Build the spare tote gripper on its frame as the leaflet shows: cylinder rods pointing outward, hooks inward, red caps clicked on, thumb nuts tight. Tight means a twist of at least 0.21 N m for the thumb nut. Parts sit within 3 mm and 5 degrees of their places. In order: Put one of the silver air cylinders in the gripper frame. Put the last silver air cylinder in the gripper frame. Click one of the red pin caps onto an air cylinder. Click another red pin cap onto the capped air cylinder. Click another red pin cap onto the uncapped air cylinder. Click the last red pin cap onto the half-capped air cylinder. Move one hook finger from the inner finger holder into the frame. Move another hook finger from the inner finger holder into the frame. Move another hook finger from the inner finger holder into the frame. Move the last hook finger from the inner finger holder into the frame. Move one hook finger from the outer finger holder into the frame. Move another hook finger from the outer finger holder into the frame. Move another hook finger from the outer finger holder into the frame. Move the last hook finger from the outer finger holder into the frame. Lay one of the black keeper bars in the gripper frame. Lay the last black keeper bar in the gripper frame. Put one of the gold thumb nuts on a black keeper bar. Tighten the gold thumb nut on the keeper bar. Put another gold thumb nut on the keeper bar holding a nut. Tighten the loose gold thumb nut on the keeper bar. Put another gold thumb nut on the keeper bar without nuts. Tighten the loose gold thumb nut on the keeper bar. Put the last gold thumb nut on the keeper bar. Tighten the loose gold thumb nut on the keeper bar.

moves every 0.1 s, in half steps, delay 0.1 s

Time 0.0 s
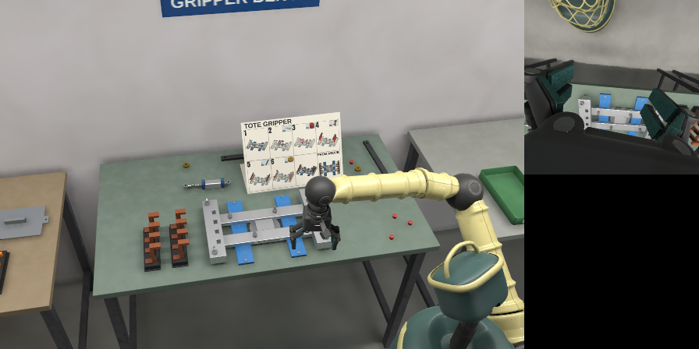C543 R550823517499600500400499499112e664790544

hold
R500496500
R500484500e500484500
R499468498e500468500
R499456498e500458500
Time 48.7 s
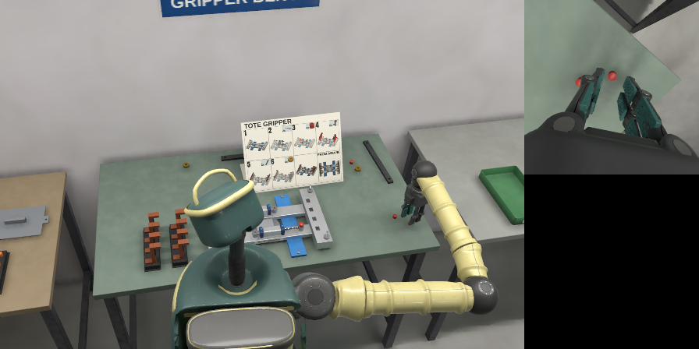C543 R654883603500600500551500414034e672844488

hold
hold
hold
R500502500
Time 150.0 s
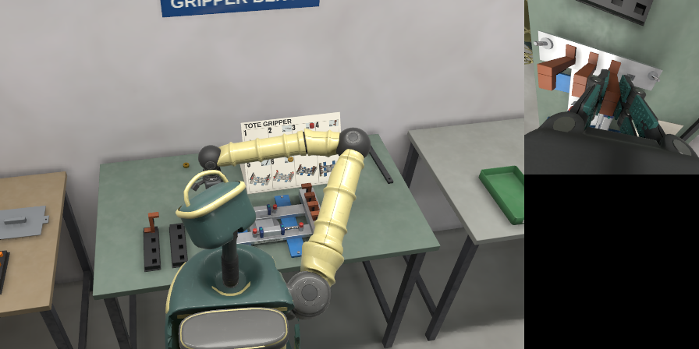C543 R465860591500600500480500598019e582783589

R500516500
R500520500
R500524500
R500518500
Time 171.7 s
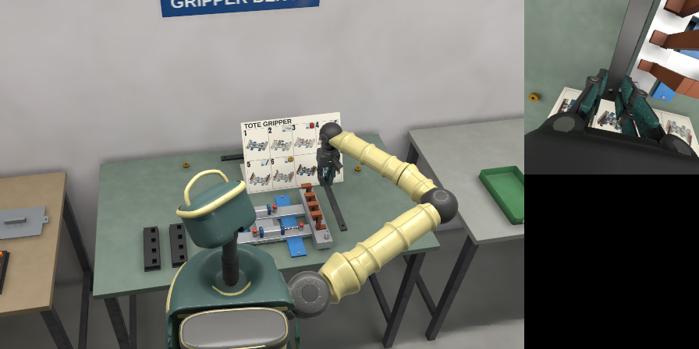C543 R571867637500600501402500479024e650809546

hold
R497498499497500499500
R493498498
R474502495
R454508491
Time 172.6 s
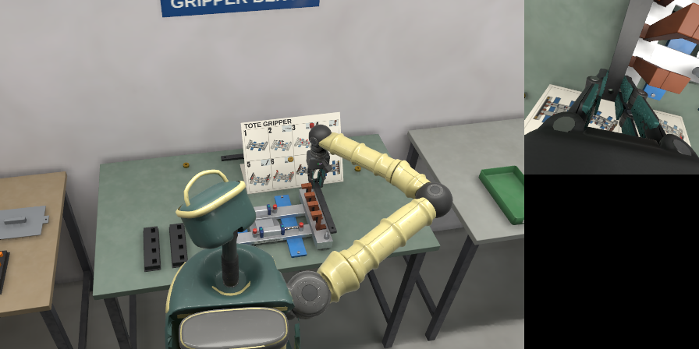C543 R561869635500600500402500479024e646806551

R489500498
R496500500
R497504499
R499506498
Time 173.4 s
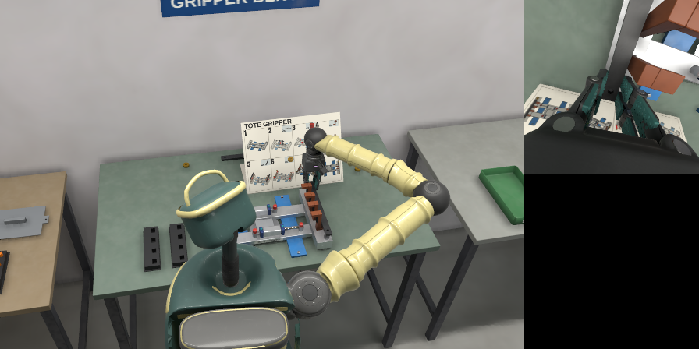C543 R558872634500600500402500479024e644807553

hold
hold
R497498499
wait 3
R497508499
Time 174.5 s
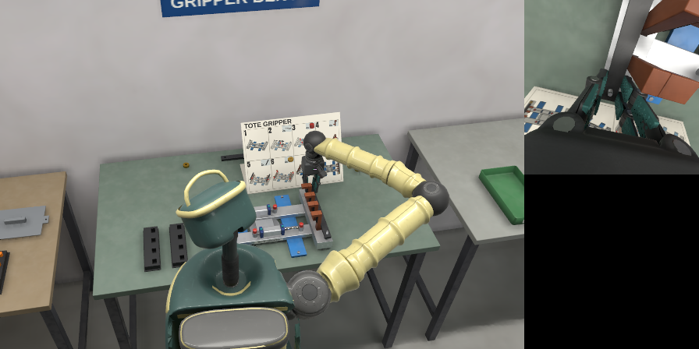C543 R557876634500600500402500479024e644808553

R499506498
R497504499
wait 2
R500506500500500500514
R500506500500500500512
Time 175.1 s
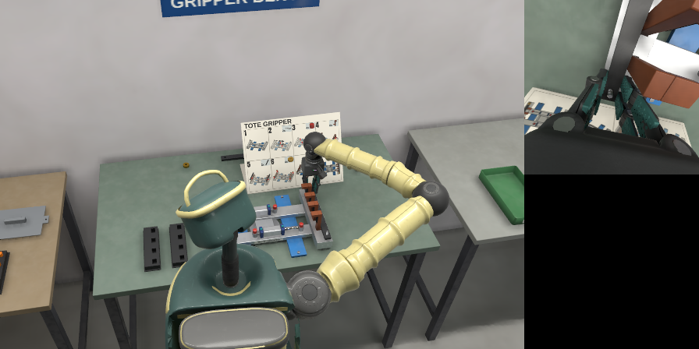C543 R557877634500600500402500479024e644808554

hold
R497498499
hold
hold
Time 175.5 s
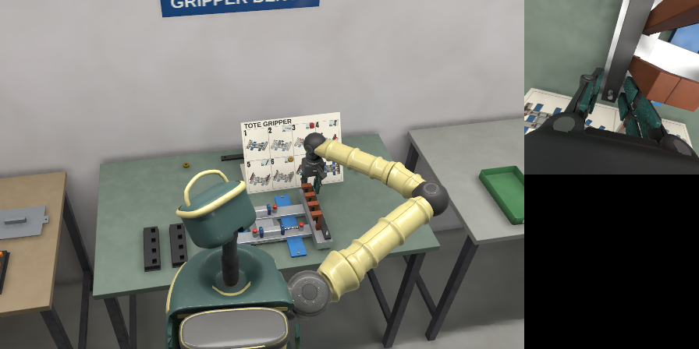C543 R557878634500600500402500479036e644808554

hold
R500498500
R500492500e502500499
R499482498e502492499
R497474499e500478500
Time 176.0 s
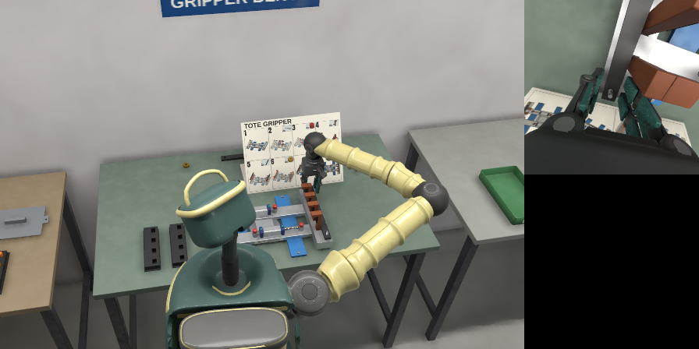C543 R557877634500600500402500479036e644808554

R497468499e500470500
R497460499e500464500
R500452500e500460500
R500454500e500458500
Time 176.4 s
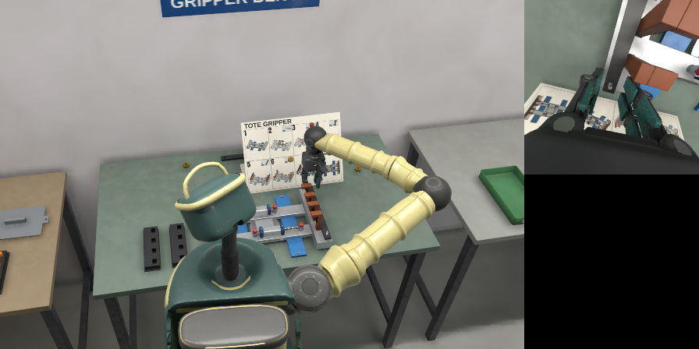C543 R557869634500600500402500479036e645802553

R497460499e500458500
R497458499e500458500
R500458500e500458500
R500458500e500460500
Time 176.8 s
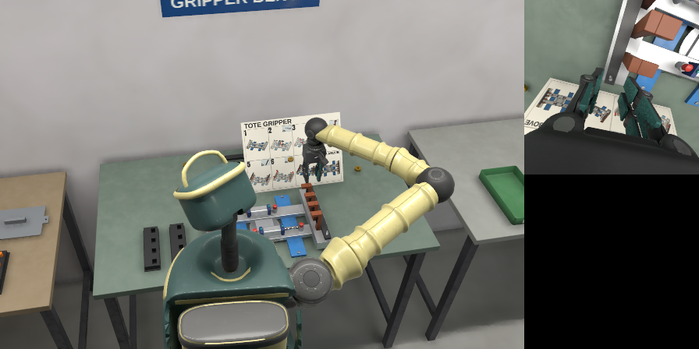C543 R557859634500600500402500479036e644793553

R498458501e500460500
R497460499e500460500
R499460498e500460500
R499460498e500460500
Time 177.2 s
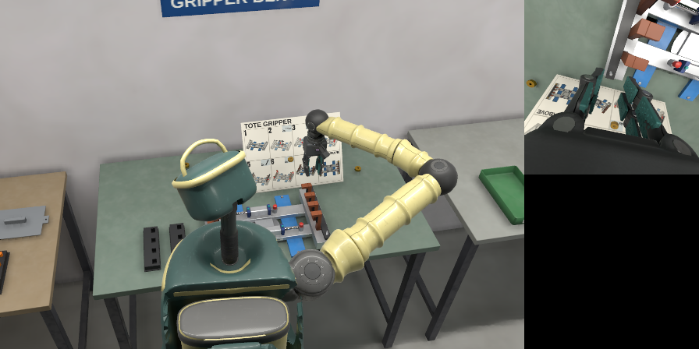C543 R557850634500600500402500479036e644784553

R498460501e500460500
R498462501e500462500
R498462501e500462500
R499462498e500462500
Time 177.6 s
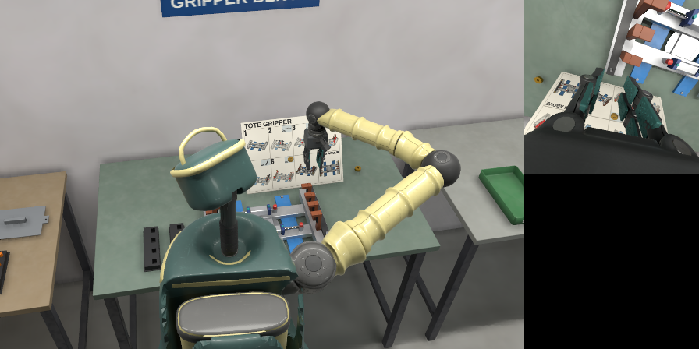C543 R557842634500600500402500479036e644775553

R499460498e500462500
R497462499e500462500
R498462501e500464500
R500462500e500464500
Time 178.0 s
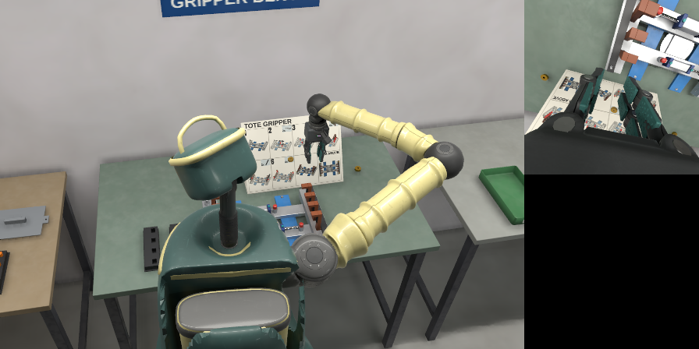C543 R557834634500600500402500479036e644767553

R499460498e502462499
R497458499e500458500
R497458499e500458500
R498460501e500460500
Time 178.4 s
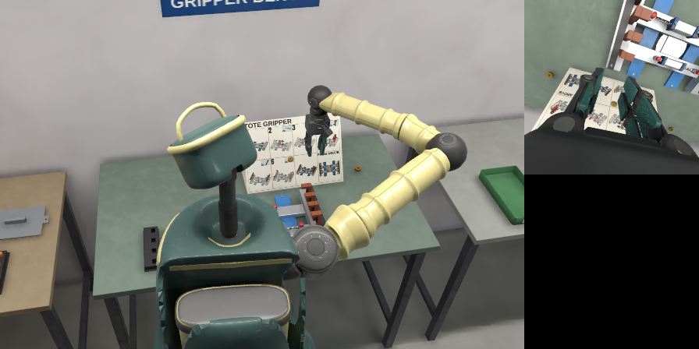C543 R557825634500600500402500479036e644758553

R500462500e500462500
R499460498e500462500
R499460498e500460500
R497460499e500460500
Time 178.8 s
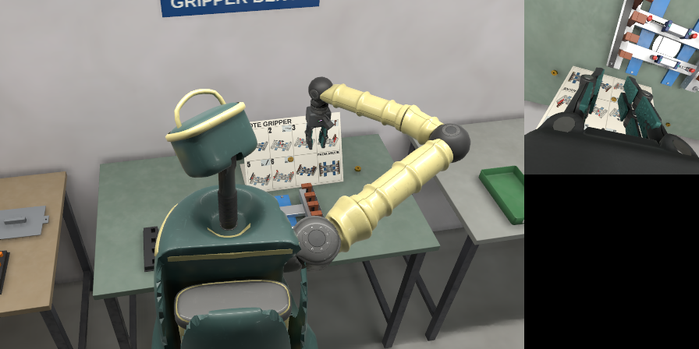C543 R557816634500600500402500479036e645750553

R497460499e500462500
R498460501e500462500
R498464501e500462500
R499472498e501466502
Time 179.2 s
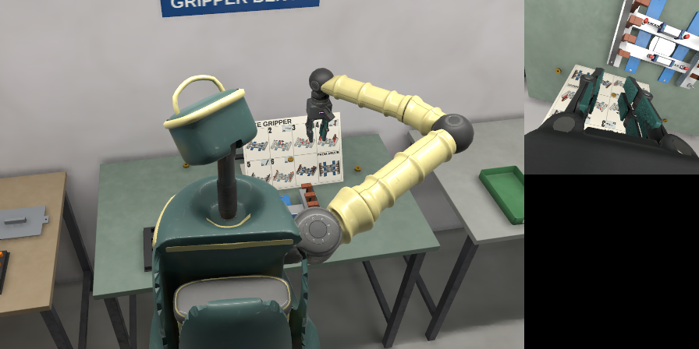C543 R557808634500600500402500479036e645741553

R499482498e501476502
R498490501e502488499
Re500498500
hold
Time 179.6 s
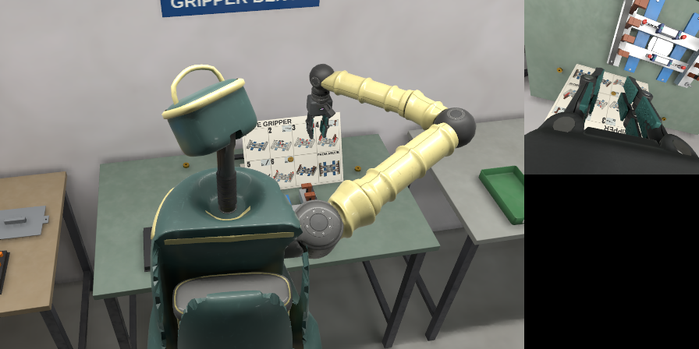C543 R557805634500600500402500479036e645736554

hold
R499498498
hold
B500500501
B500500506
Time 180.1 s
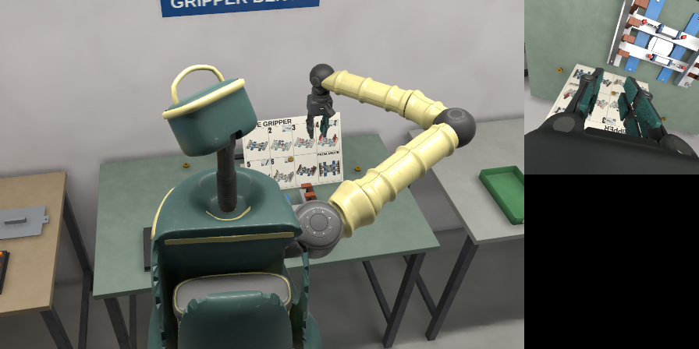C543 R557804634500600500402500479036e645736554

B500500512
B500500519
B500500525
R494498500 B500500532
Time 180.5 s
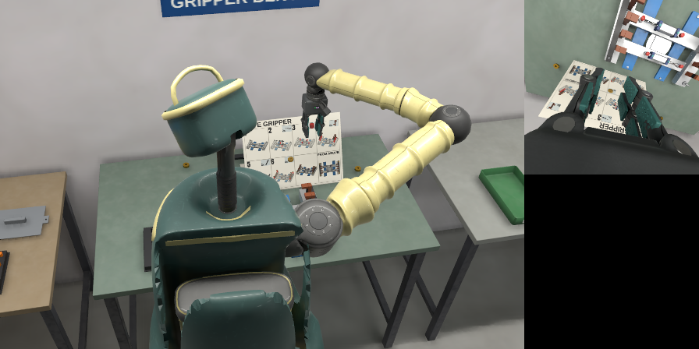C543 R551804637500600500403500476036e641736559

B500500538
B500500543
B500500548
B500500554
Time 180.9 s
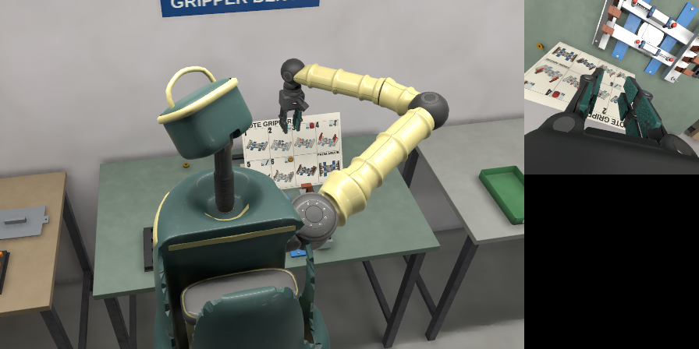C543 R530804642500600500406500465036e628736576

R496498500 B500500559
B500500564
B500500567
B499500571
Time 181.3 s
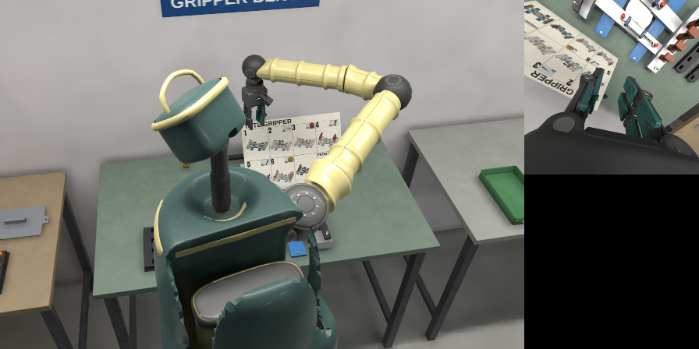C543 R495804647500600500414500449036e604735599

B499500574
B500500577
B500500580
R496500500 B500500582
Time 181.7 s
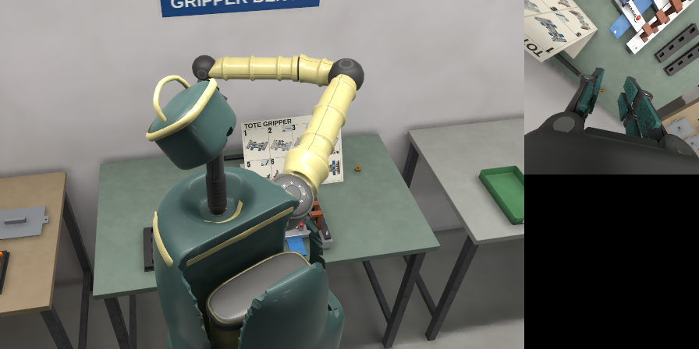C543 R452804643500600500428500431036e568735621

B500500583
R499498496 B500500584
B500500584
B500500584
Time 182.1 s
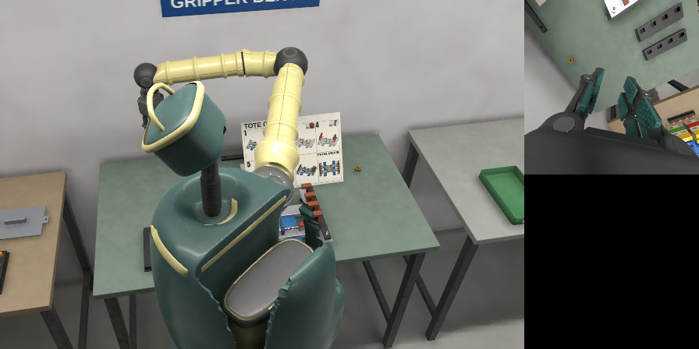C543 R405804628500600500447500415036e523735635

B500500583
B500500582
B500500580
B499500578
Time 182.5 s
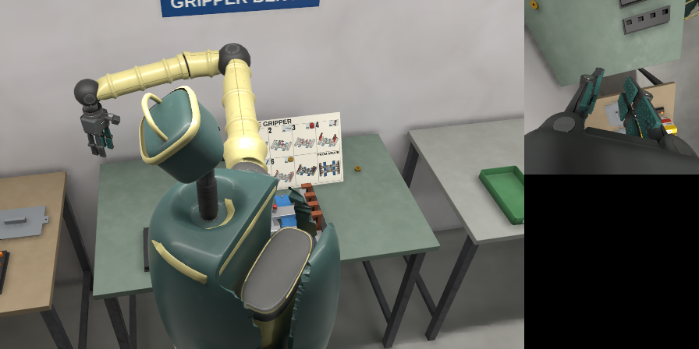C543 R363804601500600500471500404036e476735638

B499500575
B500500572
B500500568
B500500563
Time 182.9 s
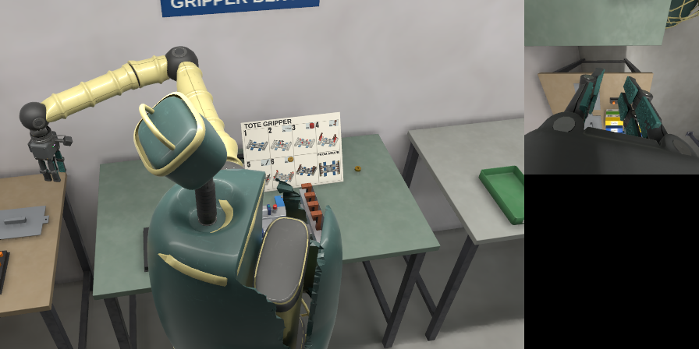C543 R333804567500600500493500400036e434735630

R502498499 B500500558
R504498500 B500500555
B500500550
B500500544
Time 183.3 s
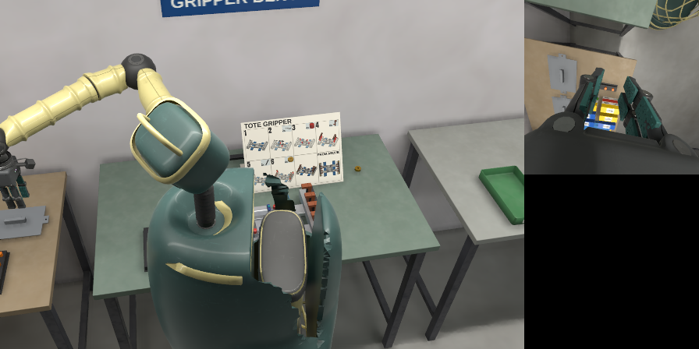C543 R315804537500600500512500401036e403735617

B500500538
B500500531
R503498501 B500500526
B500500520
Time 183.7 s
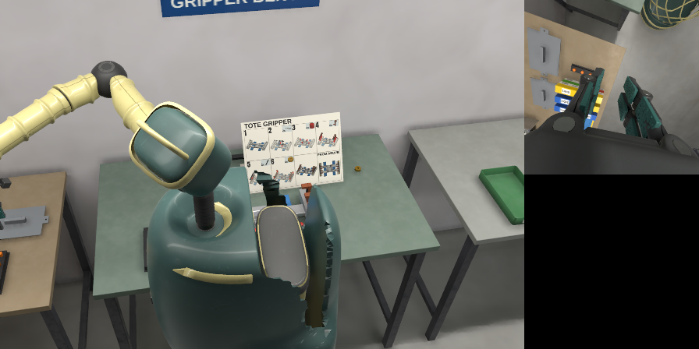C543 R306804515500600500524500403036e384735605

B500500513
R501500502 B500500506
B497500502
R503498501 B488500500
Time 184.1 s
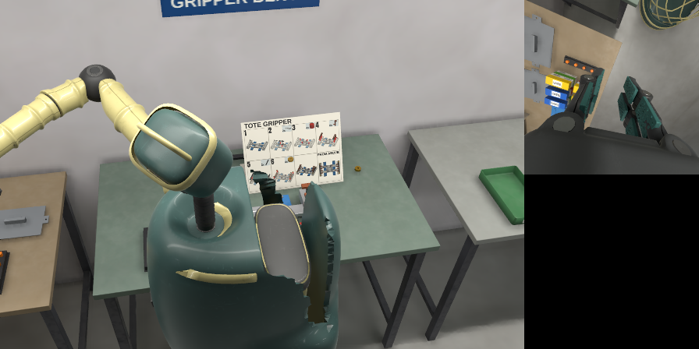C543 R304804508500600500528500404036e378736601

B476500500
B466500501
B456500501
B448500501
